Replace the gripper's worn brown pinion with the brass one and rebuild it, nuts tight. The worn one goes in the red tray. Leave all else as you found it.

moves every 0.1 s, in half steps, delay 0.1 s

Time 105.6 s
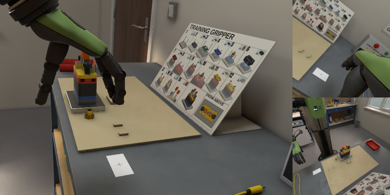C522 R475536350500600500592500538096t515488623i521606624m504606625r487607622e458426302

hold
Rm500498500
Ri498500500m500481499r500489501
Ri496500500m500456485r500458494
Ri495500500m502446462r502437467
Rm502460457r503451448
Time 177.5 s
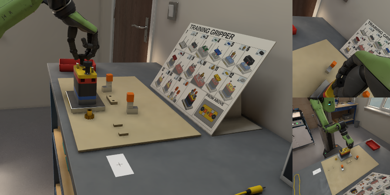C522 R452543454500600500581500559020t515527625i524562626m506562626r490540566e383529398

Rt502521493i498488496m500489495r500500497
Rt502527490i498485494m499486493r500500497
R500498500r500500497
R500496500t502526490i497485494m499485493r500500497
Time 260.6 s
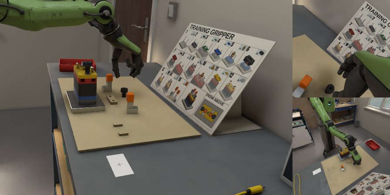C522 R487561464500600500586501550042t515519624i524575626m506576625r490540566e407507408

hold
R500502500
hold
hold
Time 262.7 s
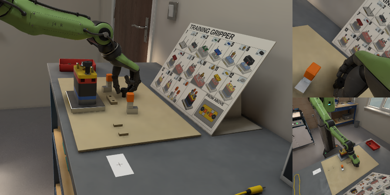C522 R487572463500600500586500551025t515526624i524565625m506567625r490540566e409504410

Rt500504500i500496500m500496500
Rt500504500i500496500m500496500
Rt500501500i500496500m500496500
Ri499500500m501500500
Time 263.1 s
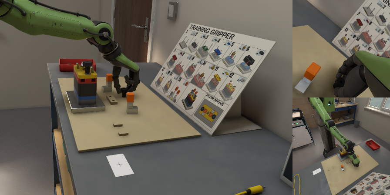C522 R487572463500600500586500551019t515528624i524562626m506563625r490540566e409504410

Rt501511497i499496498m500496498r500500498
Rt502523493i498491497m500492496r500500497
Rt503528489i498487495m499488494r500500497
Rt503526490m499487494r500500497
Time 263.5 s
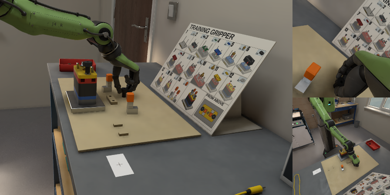C522 R487572463500600500586500551016t515531624i524561625m506562625r490540564e409504410

R500496500t503526490i498486495m499486494r500500497
R500484500r500500497
R498468501r500500497
R491442498
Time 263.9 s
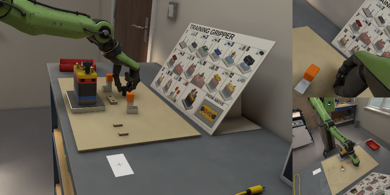C522 R487569463500600500586500551015t515531624i525560625m506562625r490540560e408506409

R479420494r500501497
R459418487500498500500
R441424484
R430424482501496502500r500501499
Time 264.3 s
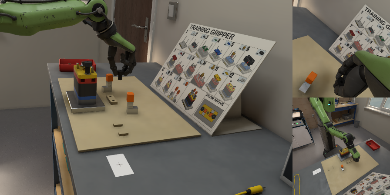C522 R479552461501600501586499551015t515531624i525560625m506562625r490541557e400516404

R425424481499494502500
R416438477498490501500
R407456476498490501500r500501499
R416482477499490502500
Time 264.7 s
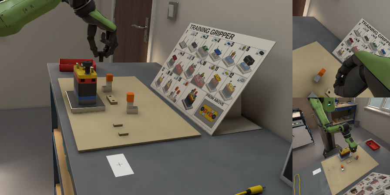C522 R461539456501600500583499556015t515531624i525560625m506562625r490542556e390524401

R437504484499492502500
R464512492
hold
hold
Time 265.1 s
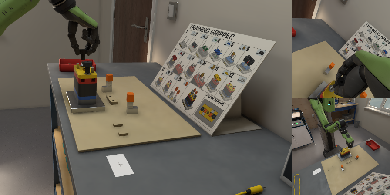C522 R453540453500600500580500559015t515531624i525560625m506562625r490543556e384528399

R499500502
hold
R498502501500498500500
R498508501
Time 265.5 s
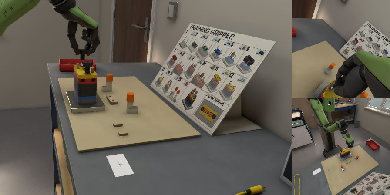C522 R452540453500600500580500560015t515531624i525560625m506562625r490543556e384528399

R497510503
R497506503
R501502502
R504502501
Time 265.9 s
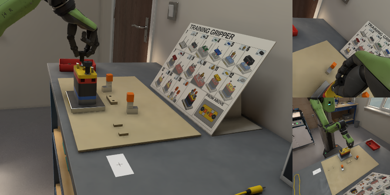C522 R452541454500600500580500560015t515531624i525560625m506562625r490543556e384528399

R504502499
R501502496
R499502496
R496502499
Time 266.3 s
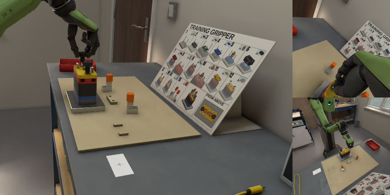C522 R452542453500600500580500560015t515531624i525560625m506562625r490543556e384528398

R496502501
R499506502
R501508502
R500508500
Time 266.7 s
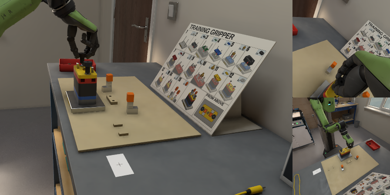C522 R452543454500600500580500560015t515531624i525560625m506562625r490543556e383529398

hold
R500502500
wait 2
Rt501516495i498492498m500492497
Rt500503500i500499500m500498500
Rt500499500i500501500m500501500
Rt500498500i500502500m500502500
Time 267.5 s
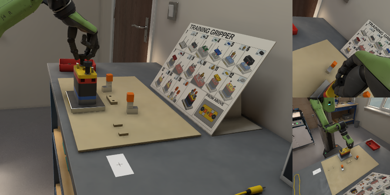C522 R452543454500600500580500560018t515529624i525561625m506563625r490543556e383529398

Rt500497499i500504499m500504499
Rt500495500i500507500m500506500r500499502
Rt501490500i500512500m500511500r500499505
Rt501492500r500499506
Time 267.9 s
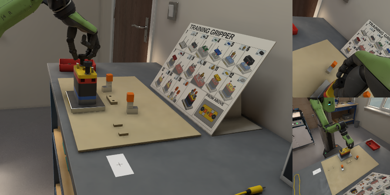C522 R452544454500600500580500560032t515523624i525569625m506570625r490542558e383529398

Ri499506500r500499506
Rr500499505
Rr500499504
Rm501500500
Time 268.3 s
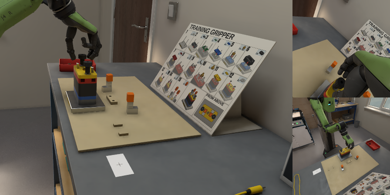C522 R452544454500600500580500560042t515518624i524575625m506576625r490540565e383529398

R499492498
R501474496500502500500
R507464483500508500500
R520472456500518500500
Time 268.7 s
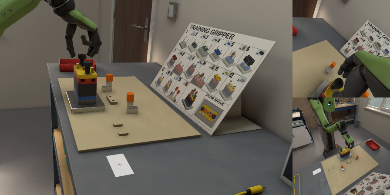C522 R453539452500600500581500558042t515518624i524575625m507576625r490540566e385528398

R528486435500528500500
R532494426500532500500
R531494428500530500500
R526496440500526500500
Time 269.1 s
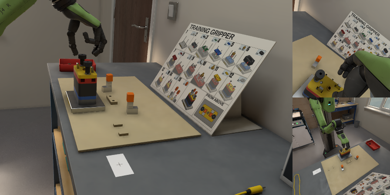C522 R459537438500600500592500539042t515518624i524575625m507576625r490540566e390528388

R517498459500518500500
R508498479
R504498493498502501500
hold
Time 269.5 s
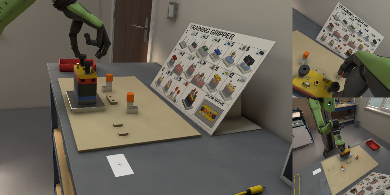C522 R461537432500600500595500531042t515518624i524575625m507576625r490540566e392528384

R500500500
Rt500500501i500501501
Rt500495502i499507502m499492497
Rt499485502i496518502m498476482
Rt500476500i495525499m499472466
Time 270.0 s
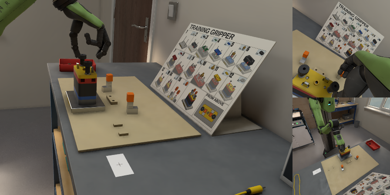C522 R461537432500600500595500531046t515515625i523580627m506570623r490540566e392528384

Rt500476497i494521496m501481460
Ri495511497
Ri497504498m501497488
Rm500498493
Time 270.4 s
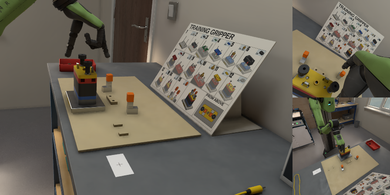C522 R461537432500600500595500531070t515489623i516604625m506545580r490540566e392528384

Rm500499495
hold
hold
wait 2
R500514500t500508502i499493502
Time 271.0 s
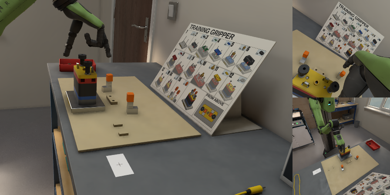C522 R461537432500600500595500531072t515488623i516605624m506544575r490540566e392528384

R500528500t500516502i499482502
R498534501500498500500t500515501
R500528500t500510500i500489500
R500518500t500509500i501490500
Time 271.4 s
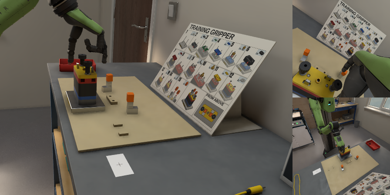C522 R461542432500600500595500532048t515503625i515588626m506544575r490540566e389529382

Rt500511500i500489500
Rt500510500i500489500
Rt500509500i500490500
Rt500509500i500494500
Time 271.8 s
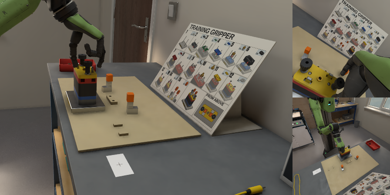C522 R461544432500600500595500532030t515515625i515576626m506544574r490540566e389530382

Rt500499499
Rt501507498i501489498m500500498r500500499
R504500499t500504500i500498500m499500500r500500501
R524500491500508500500t501509499i501492498m500500499r500500499
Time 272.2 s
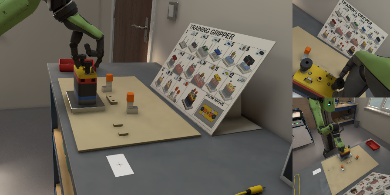C522 R461544432500600500595500532019t515521624i516566625m506543573r490540565e389530382

R540500486500512500500t499500501i499504501m500500501r500500501
R519500501502504499500t499501500
R494500521502490499500t499506500i499505501
R489500539500484500500t502507499
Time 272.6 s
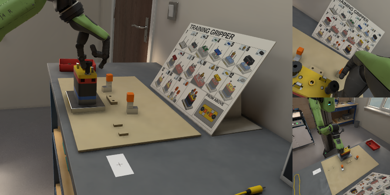C522 R465544431500600500596500529022t512519625i515569626m506543574r490540566e391528383

R491498545500484500500t506508500
R467498522502488499500t508511499
R445500491t506513499
R465502469500504500500t502504499
